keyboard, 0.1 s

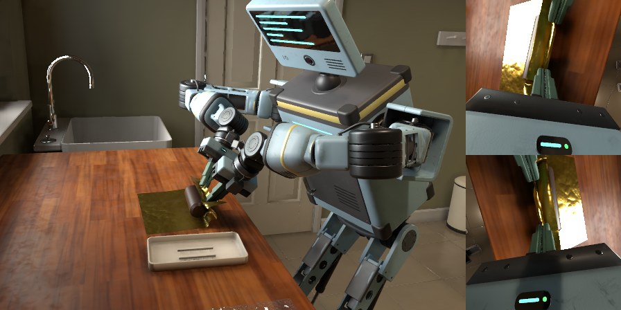R -63 446 1195, -36 76 -54, -81 -54 -22, 2. L -37 450 1090, -59 76 28, 81 55 22, 2. Camera 495, 1 29 96, 100 -4 0

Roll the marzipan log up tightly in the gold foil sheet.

R> d1 r2 l1 z2 L> d1 r3 l1 z2
